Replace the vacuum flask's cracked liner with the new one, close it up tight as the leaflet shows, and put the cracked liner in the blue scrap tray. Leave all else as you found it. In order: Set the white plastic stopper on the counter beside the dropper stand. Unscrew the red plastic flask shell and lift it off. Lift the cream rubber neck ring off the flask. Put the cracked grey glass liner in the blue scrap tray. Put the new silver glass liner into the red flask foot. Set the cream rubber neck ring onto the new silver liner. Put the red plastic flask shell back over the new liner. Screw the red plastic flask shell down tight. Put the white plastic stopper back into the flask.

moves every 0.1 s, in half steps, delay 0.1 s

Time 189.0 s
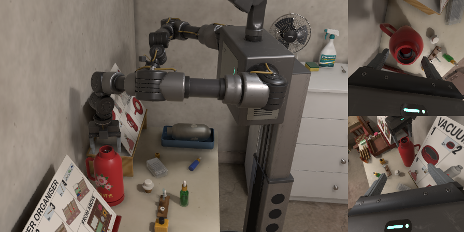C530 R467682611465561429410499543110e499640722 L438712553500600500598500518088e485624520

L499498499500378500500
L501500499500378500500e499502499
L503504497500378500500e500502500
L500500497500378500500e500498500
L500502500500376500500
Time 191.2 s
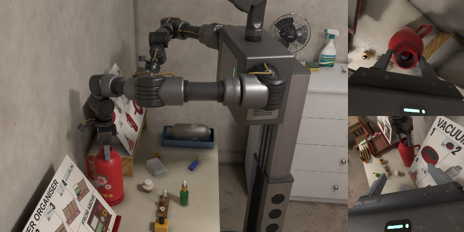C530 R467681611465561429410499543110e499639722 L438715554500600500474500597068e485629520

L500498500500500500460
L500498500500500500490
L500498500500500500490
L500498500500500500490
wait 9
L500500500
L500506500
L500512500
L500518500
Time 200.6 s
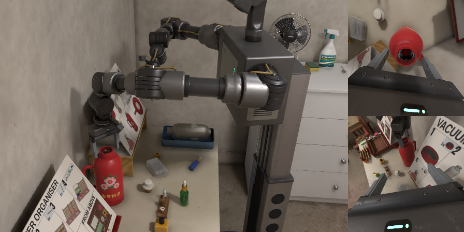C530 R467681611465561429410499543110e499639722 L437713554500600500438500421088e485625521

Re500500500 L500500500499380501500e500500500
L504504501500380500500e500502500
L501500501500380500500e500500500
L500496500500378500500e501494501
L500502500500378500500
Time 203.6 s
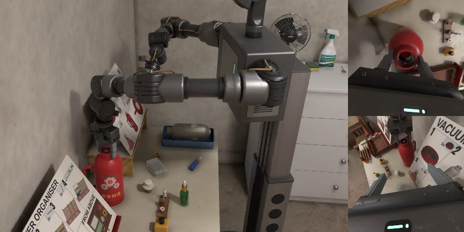C530 R467681611465561429410499543110e500638722 L438716554500600500582500442061e485626520

L501510499
L501516499
L501522499
L501528499
L501532499
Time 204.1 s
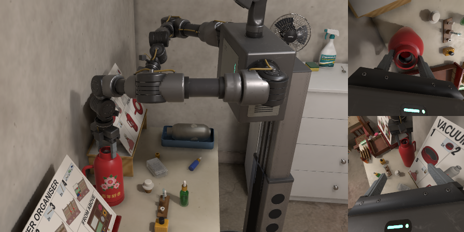C530 R467680611465561429410499543110e500637722 L438716554500600500582500442061e485627521

L501536499
L501538499500508497500
L501538499500520497500
L501538499500532497500
L501540499501538499500
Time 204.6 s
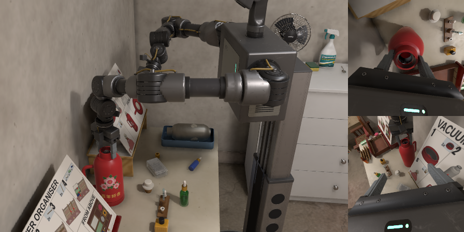C530 R468680611465561429410499543110e500638722 L438716554499600499579500439061e485627522

L501540499501540499500
L501542499501538496500
L501542499501538496500
L501542499501538496500
L501542499501540496500
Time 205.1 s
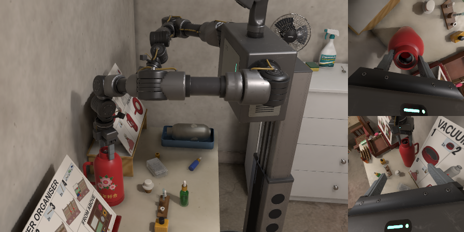C530 R468680611465561429410499543110e500638722 L438716554499600499555500416061e485625522

L501542499500540497500
L501542499500540497500
L501542499501538496500
L501544499501538496500
L501544499501538496500
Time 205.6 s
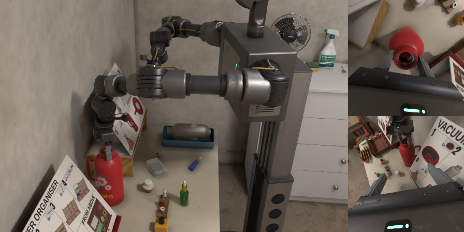C530 R468680611465561429410499543110e500638722 L438716554499600500527500404061e485623522

L501542499500540497500
L501544499501540496500
L501544499501540496500
R490504499 L503542500498538496500
L503542500498538496500
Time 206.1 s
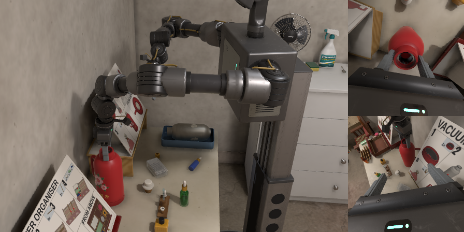C530 R468680611465561429410499543110e500638722 L438716554498600500497500400061e485621522

L501544499498538496500
L501544499498540496500
L501544499498540496500
L501544501498536496500
L500544500498528496500
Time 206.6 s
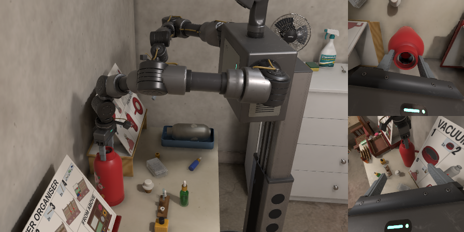C530 R468680611465561429410499543110e500638722 L438716554499600500471500404061e485620523

L491506497500500500500
hold
hold
hold
L501506501500498500500
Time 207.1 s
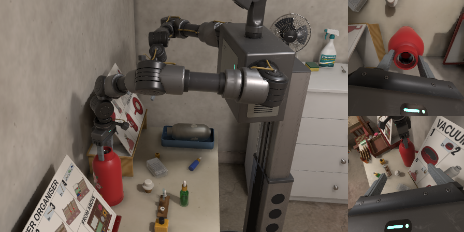C530 R467681611465561429410500543110e500638722 L437716554499600501466500406061e485619523

L500506500
hold
hold
L500512500499500499500
L503518500
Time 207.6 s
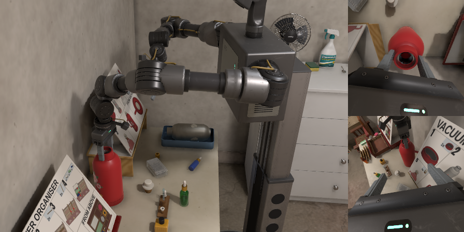C530 R467680611465561429410499543110e500637722 L437716554499600500467500406061e485619523

L503522500
L501528499
L501534499
L501538499
L501540499
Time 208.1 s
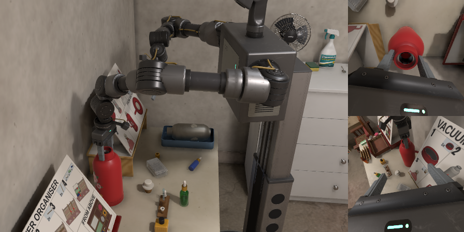C530 R468680611465561429410499543110e500638722 L437716554499600500467500406061e485619523

L501542499
hold
L501542499498504496500
L501544499498506496500
L501542499498510496500
L501544499498514496500
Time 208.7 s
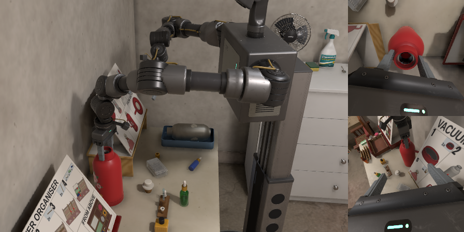C530 R468680611465561429410499543110e500638722 L437716554498600500466500406061e485620524

L501544499498516496500
L501542499498516496500
L501542499498518496500
L501544499498518496500
L501544499498518496500
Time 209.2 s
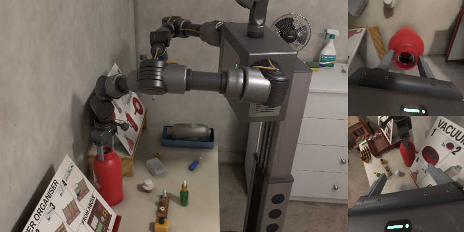C530 R468680611465561429410499543110e500638722 L437716554499600500458500409061e485619524

L501544499500516497500
L501544499500516497500
L501544499500516497500
L501544499498518496500
L501544499498518496500
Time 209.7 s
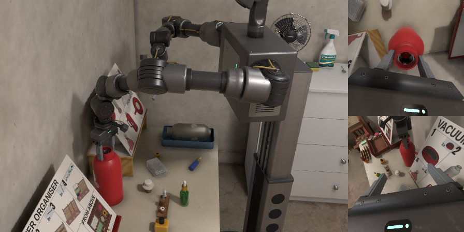C530 R468680611465561429410499543110e500638722 L437716554499600501450500413061e485619524

L501544499498516496500
L504544498497516497500
L504544498497516497500
L503544497498518496500
hold
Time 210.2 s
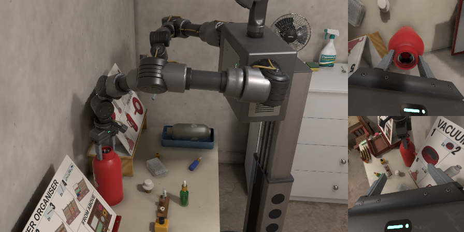C530 R468680611465561429410499543110e500638722 L437716554499600501443500418061e485618525

hold
hold
L503538497
L503534497
L504528496e499520499
L504522496
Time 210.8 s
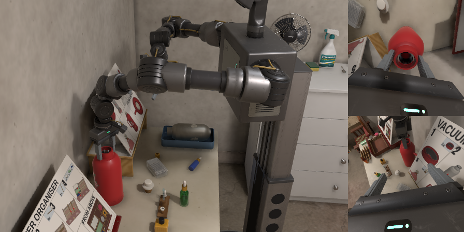C530 R468680611465561429410499543110e500638722 L437716554499600501441500419061e485618525

L504518496499506499500e498518496
L503512497
L503508497e497514497
L503506497
L501504496
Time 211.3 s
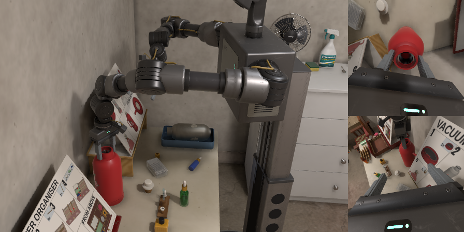C530 R467680611465561429410499543110e500638722 L437716554499600500440500420061e485619523

hold
hold
L501500496499500499500
L501496496
L500490497
L499482499500496500500
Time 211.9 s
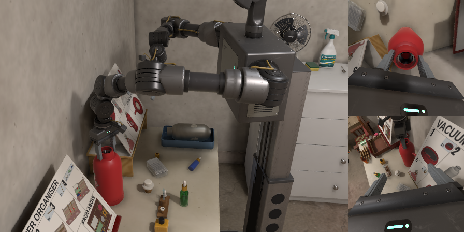C530 R467680611465561429410499543110e500637722 L438716554500600500439500421061e485619523

L499480501500482500500
L501486501500468500500
L501490501500460500500
L501494499500460500500
L499494499500460500500
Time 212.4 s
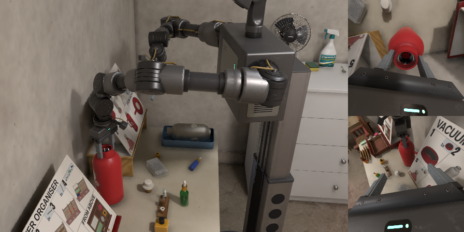C530 R467680611465561429410499543110e500637722 L437714554501600500456500410061e485619523

L499498499500460500500
L499496501500458500500
L501496501500458500500
L501496501500460500500
L501496501501460501500
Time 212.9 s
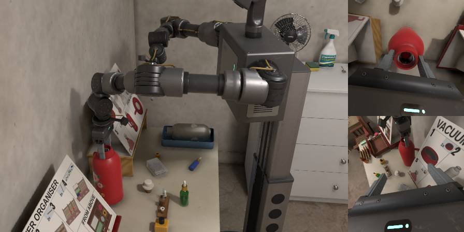C530 R467681611465561429410499543110e500637722 L437714554501600500489500401061e485622523

L500496500499460501500
L501496499500458500500
L501496499500460500500
L501496501501460501500
L501496501500460500500
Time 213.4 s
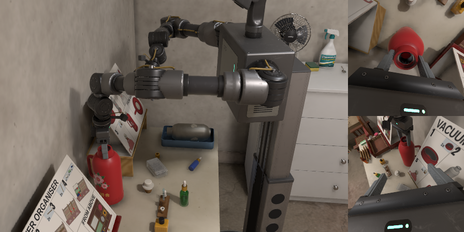C530 R467681611465561429410500543110e500638722 L437714553501600500519499402061e485624522

L500496500500458500500
L500496500500458500500e500500503
L500496500499458501500
L503496500500460500500
L503496500500460500500e500498500
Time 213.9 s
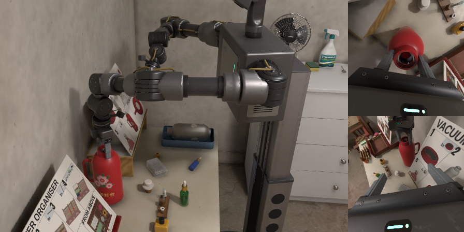C530 R467681611465561429410500543110e500638722 L437714554501600500551499414061e485625522

L501496501500460500500
L500496500499458501500e499494504
L500494500499458501500
L500496500500460500500e500496500
L500496500500460500500
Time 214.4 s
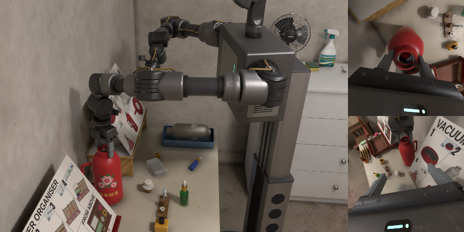C530 R467681611465561429410500543110e500638722 L436714554500600499577499436061e485625523

L500496500500460500500e500498503
L497492500499458501500
L499496499500458500500e500496503
L500498500500460500500
L500494500500460500500e500496503
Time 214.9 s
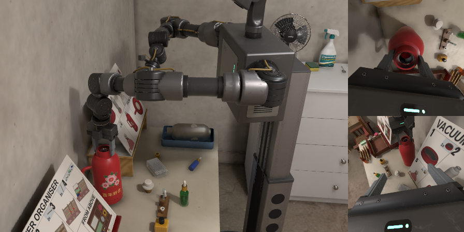C530 R467681611465561429410499543110e499638722 L436714554501600500595499469061e485626523

L497492500499460501500
L500496500499458501500e500496503
L501498499500460500500
L501496499500460500500e500498500
L499494499500460500500
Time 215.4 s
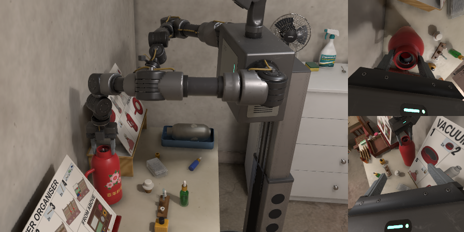C530 R467681611466561429410500543110e500638722 L435714554501600500600499501061e485626524

L499496501499460501500e500496503
L500496500500464500500
L500494500500470500500e500494503
L500492500500476500500
L500494500499484501500
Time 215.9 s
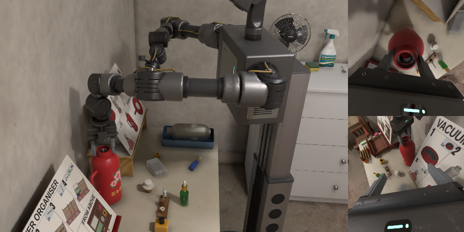C530 R467681611466561429410500543110e499638722 L435714553501600500596499529061e485626524

L503498500500492500500
L503494500500496500500
hold
hold
hold
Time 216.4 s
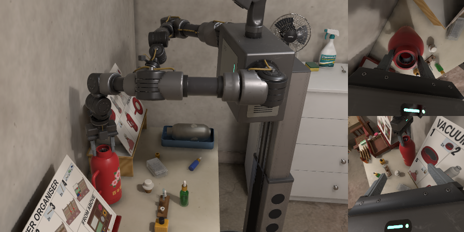C530 R467681611466561429410500543110e500638722 L435714554501600499593499536061e485626525

hold
hold
L503498500
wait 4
L501498501
L500500500
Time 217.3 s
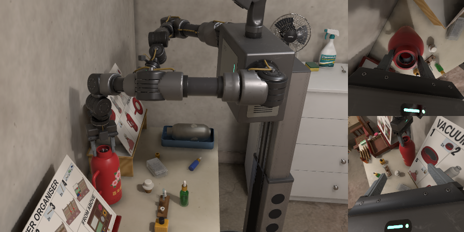C530 R467681611465561429410499543110e500638722 L435714553501600499593499536061e485626524

L501502499
L500500497
L501500499
L501500499
L503500500
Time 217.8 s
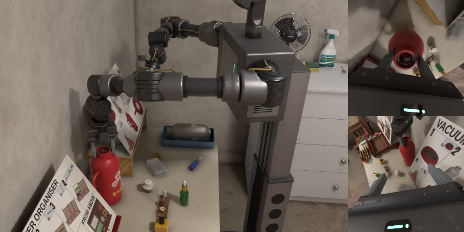C530 R467681611465561429410500543110e500638722 L435715553501600499593499536061e485627525

L503500500
L500500500
L500500500
L500502500
L501504501
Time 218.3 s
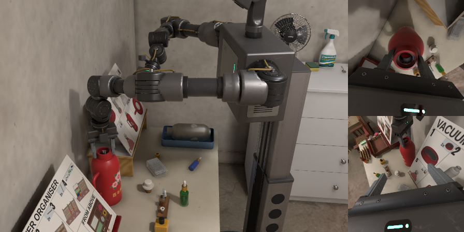C530 R467681611465561429410499543110e500638722 L435716553501600499593499536061e485627525

L501506499
L500496497
L500494497
hold
hold
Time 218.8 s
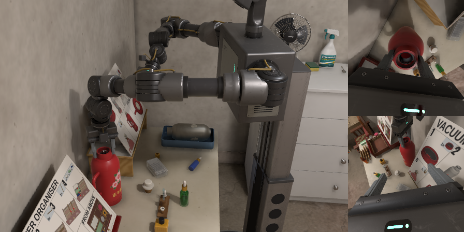C530 R467681611465561429410500543110e500638722 L435716553501600499593499536061e485627525

hold
hold
hold
L501494499
L501496499
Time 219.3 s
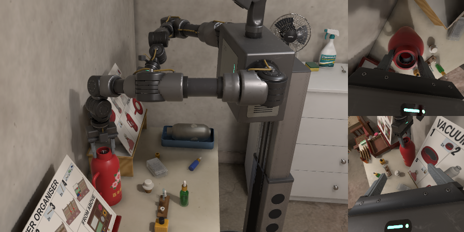C530 R467681611465561429410499543110e500638722 L435716553501600499593499536061e485627525

hold
L503500500500500500518
hold
hold
hold
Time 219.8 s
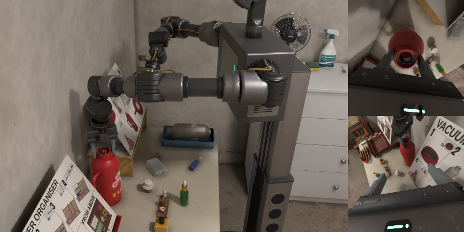C530 R467681611465561429410499543110e500638722 L435716553501600499593500536078e485627525

L500500500
hold
hold
hold
L500494500
L500482500
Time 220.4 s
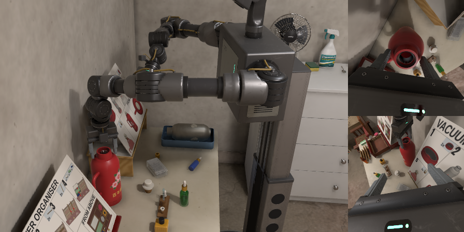C530 R467681611465561429410499543110e500638722 L435716553501600499593499536079e485627525

L500464497501500501500
L503450497501500501503e502456480
L516444501e505440472
L533446509500500500496
L556460517
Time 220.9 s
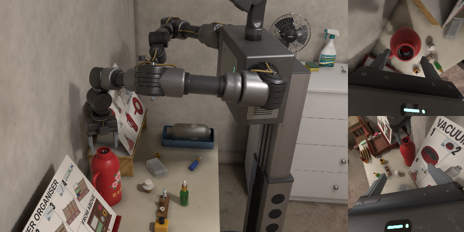C530 R467681611466561429410500543110e499639722 L437707554500600500593500536082e485620522

L573482520500500500491e506470456
L581496520
L581498520500500500497
L580504521e505490472
L577514518501500499497e504484484
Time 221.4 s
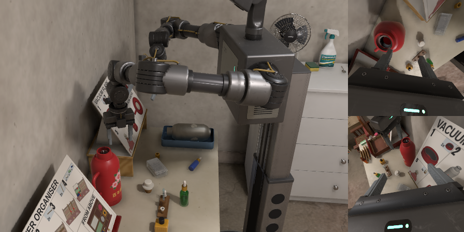C530 R467681611465561429410499543110e499638722 L454703558499600500593501537070e487613512

L567534514
L560552513501500499497
L550566512
L543568510
L543570510e495546511
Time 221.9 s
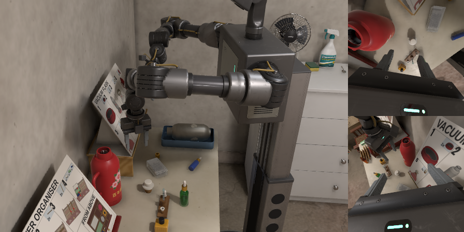C530 R467681611465561429410499543110e499638722 L468713562499600500593500537064e487616510

L543570510500500500496
L541574509
L534578505
L521580504
L507578501
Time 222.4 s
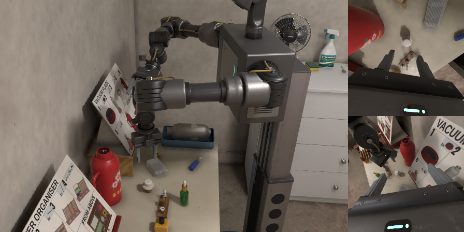C530 R467681611465561429410499543110e500638722 L477732564500600500593500537060e486632512

L501580501
L501580499500500500497
L501572499500500500507e503550514
L499560499
L499544499
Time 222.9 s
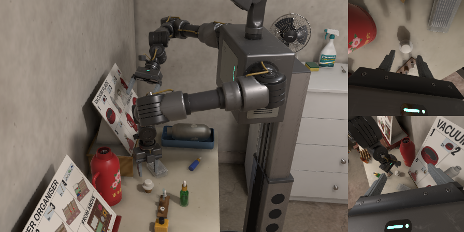C530 R467681611466561429410500543110e499639722 L477750564500600500593500537057e487645515

L499532499
L499518499
L500508500
hold
hold
hold
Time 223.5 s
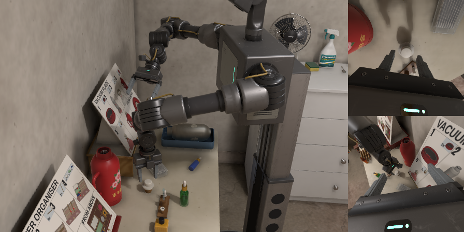C530 R467681611465561429410499543110e499638722 L477755564500600500593500537057e487648516

hold
hold
hold
L499496499
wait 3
L500508503500500500493
L502516504500500500490
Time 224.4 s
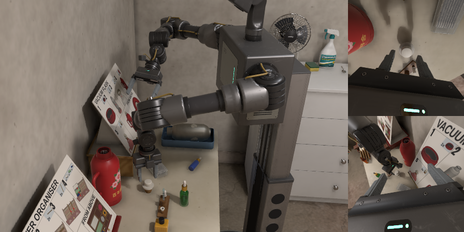C530 R467681611465561429410499543110e499638722 L477754563500600500593500537057e487648516

L503526506
L502532504
L500532503
L500528500
L500520500
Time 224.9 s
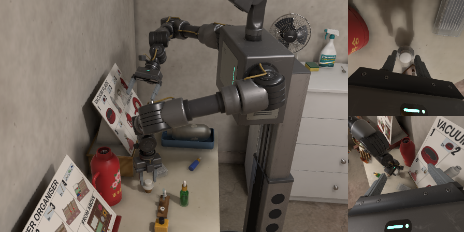C530 R467681611465561429410499543110e499638722 L477761564500600500593500537047e488653518

L501514499
L500506500
hold
L500502500500500500460
L500502500500500500460
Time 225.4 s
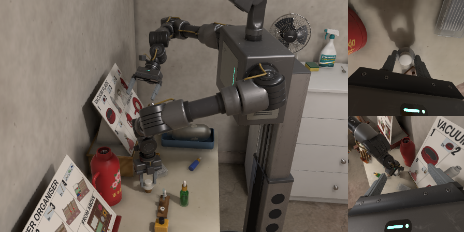C530 R467681611465561429410499543110e499638722 L477763564500600500593500537047e489654518

L500502500500500500460
L501506499500500500466
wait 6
L501496499
L501484499
L499468499e494470497
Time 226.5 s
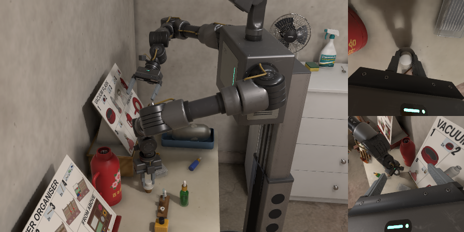C530 R467681611465561429410499543110e499639722 L477762565500600500593500537032e489654518

L500452500
L500438503
L502426504499502499500
L497420500
L497420497
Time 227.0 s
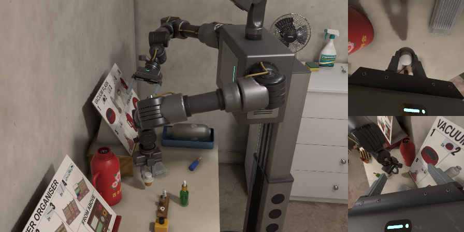C530 R467681611465561429410499543110e499638722 L477751565499600500593500536032e487645516

L498424496
L504424498e496440490
L504424501
L500422503
L496422502
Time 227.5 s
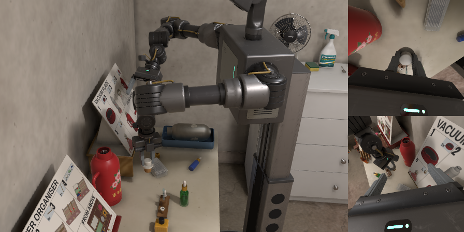C530 R467681611465561429410499543110e499638722 L477731565500600500593500536032e486629513

L489422497
L479424491
L469424487e507438490
L464428488
L462434491
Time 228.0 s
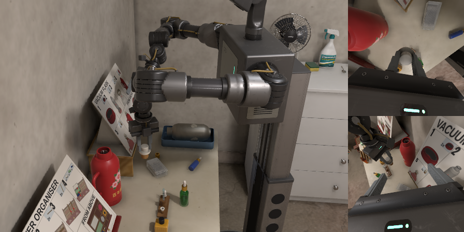C530 R467681611465561429410499543110e499638722 L473714563500600500593500536032e486618511

L460434492
L456434491
L452436490
L445444486
L435462484
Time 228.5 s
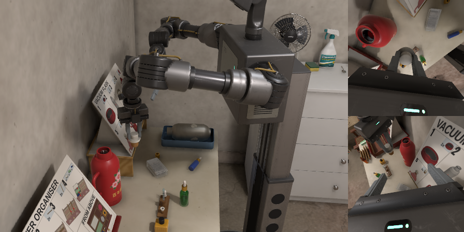C530 R467681611465561429410499543110e499638722 L462697561500600500593500536032e489605511

L427484480
L422498480
L418502479e495506543
L419506480
L426508482
